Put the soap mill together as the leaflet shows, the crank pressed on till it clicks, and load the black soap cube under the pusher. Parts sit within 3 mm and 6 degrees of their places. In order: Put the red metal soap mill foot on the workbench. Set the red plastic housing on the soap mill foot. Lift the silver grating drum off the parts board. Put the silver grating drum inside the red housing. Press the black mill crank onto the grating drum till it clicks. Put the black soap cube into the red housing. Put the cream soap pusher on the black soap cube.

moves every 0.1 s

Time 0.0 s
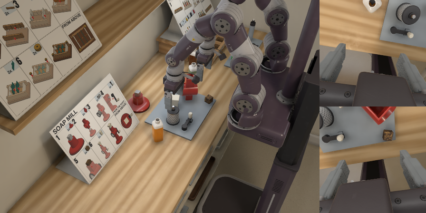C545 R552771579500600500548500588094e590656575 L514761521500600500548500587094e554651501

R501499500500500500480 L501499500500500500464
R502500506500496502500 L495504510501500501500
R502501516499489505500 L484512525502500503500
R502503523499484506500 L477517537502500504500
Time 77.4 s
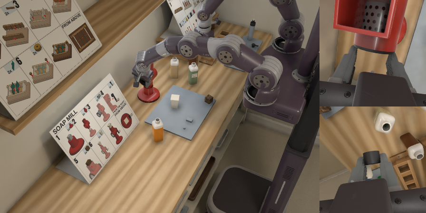C545 R554771628505600506430499571027e593660609 L476795592493592539586525455054e531703542

R455486499492491515500
R456494498492491515500
R457503498492491515500
R457510498492492515500
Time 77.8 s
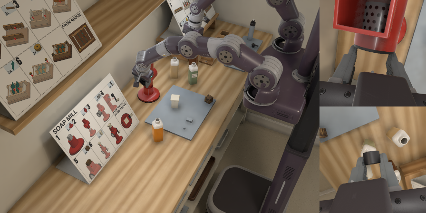C545 R535768627485599494422492562027e590663611 L476795592493592539586525455054e531703542

R456517497492492515500
R456523497492492516500
R457527497492492516500
R457530497492492516500
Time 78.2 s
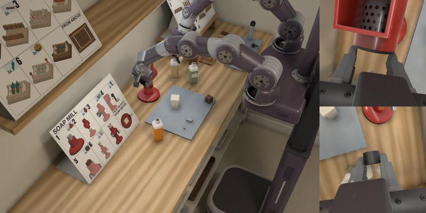C545 R517778626468593480418483554027e583678616 L476795592493592539586525455054e531703542

R458532498492492515500
R459532500493492515500
R459533499493492515500
R462532498493493515500
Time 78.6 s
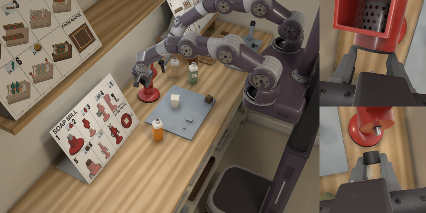C545 R499791625455582466415473546027e576703621 L476795592493592539586525455054e531703542

R477521498495496510500
hold
hold
hold
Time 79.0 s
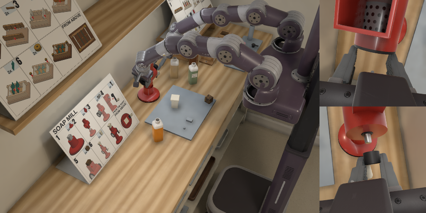C545 R492797625449577460416468544027e576716622 L476795592493592539586525455054e531703542

hold
hold
R502500500
R503499500
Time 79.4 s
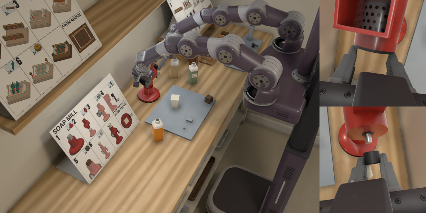C545 R492797625449577460416468544027e576716622 L476795593493592539586525455054e531703542

hold
L502499500
hold
R501499498
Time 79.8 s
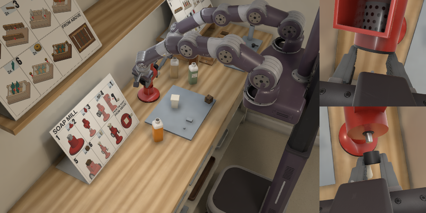C545 R493797625449577460416468544027e576716622 L476795592493592539586525455054e531703542

R499499495
R497499492
R498498492500500501500
R499498494
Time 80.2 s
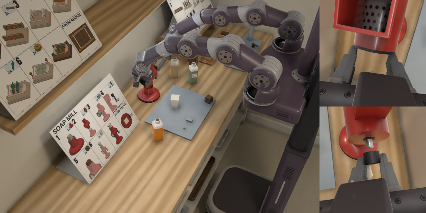C545 R491797622449576460416467544027e575716621 L476795593493592539586525455054e531703542

hold
hold
hold
R502499499
R501498497
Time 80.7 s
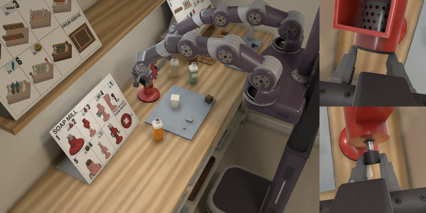C545 R491797622449576460417467544027e575716620 L476795593493592539586525455054e531703542

R500498495
R500498494
R500498494
R500497494
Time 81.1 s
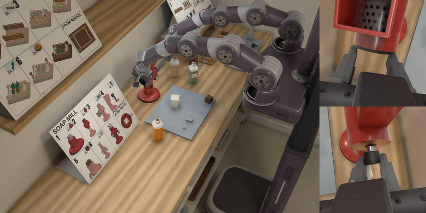C545 R490797619449576460417467544027e574716619 L476795593493592539586525455054e531703542

R500498495
R500498495
R500498496
R500498497 L502499501
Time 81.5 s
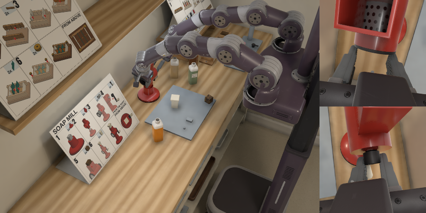C545 R489796618449576460417467544027e574715618 L476795592493592539586525455054e531703542

R501498497 L503499502
R501498497
R501498496500499500500 L504499503
hold
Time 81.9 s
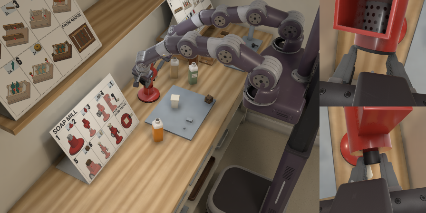C545 R489796617449577461417467544027e574715618 L476796592493592538586525455054e531703542

hold
R502499500500500500500 L502499500
hold
hold
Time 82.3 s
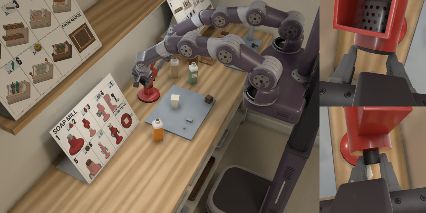C545 R489796617449577461416467544027e574716618 L476796592493592538586525455054e531703542

hold
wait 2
R503499500 L501499498
R504499500499500501500 L501499497
R504499502 L501499497500500501500
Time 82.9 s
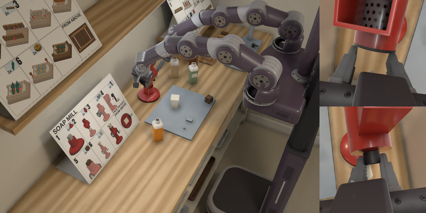C545 R489797617448576460417467545027e574716618 L476796592493592539586525455054e531703542

R504499503500499500500 L501499498
hold
hold
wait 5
L503498501
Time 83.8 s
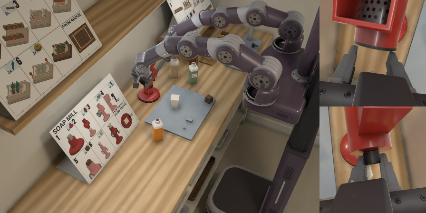C545 R489797618449576460417467544027e574716618 L476796591493592539585526455054e531703542

hold
hold
hold
R504498501 L501485492
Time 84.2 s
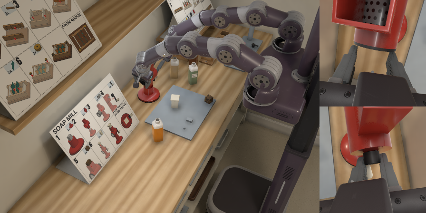C545 R489797618449576460417467544027e574716618 L476796591493592539585526455054e531703542

R503498500501500500523 L503471484501500499518
L512461481502499497500
R503498499 L523459482503497495500
L534462484505494492500
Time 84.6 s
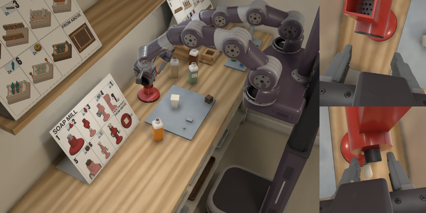C545 R490797618449576460417467544050e574716618 L480782585494591541587525458072e534687537

R503497500 L542468486507493489500
R510487507 L546471486509492488500
R518476513500500500512 L547472486509492488500
R528468513499501499500 L548472486508493488500
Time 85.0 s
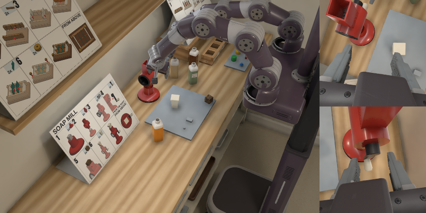C545 R494790621449576460417467544062e576709620 L500768579503585553595514472072e543671529

R535467507498502498500 L549472486508493487500
R541468495497503497500 L548472487509493487500
R545470484495503495500 L545474488509493488500
R546472481495503495500 L530483492505495492500
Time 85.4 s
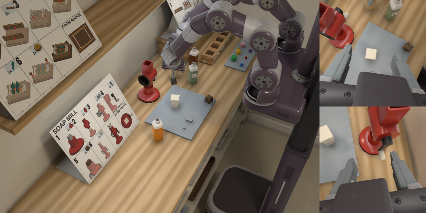C545 R511778619450576459418472550062e584688620 L518758574509577563599502484072e553660522

R546474482495503495500 L513494496502499496500
R546475482495503495500
R546474481495503495500
R548473479494504495500 L501499500
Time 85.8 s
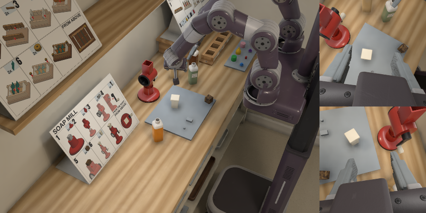C545 R529767612451576458420480556062e595671616 L518757573511576564599500483072e554659521

R549473478494503495500
R550473478495503495500
R545475480495503495500e528470488 Le500500500
R528485488 L501499500
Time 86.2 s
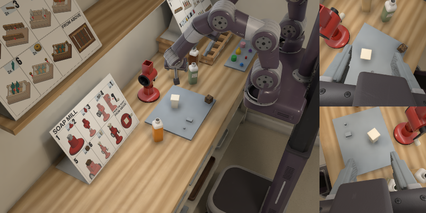C545 R548757604453576455422488562062e609657610 L519757573511576564599500483072e554659521

R511495495
R502500499
hold
hold
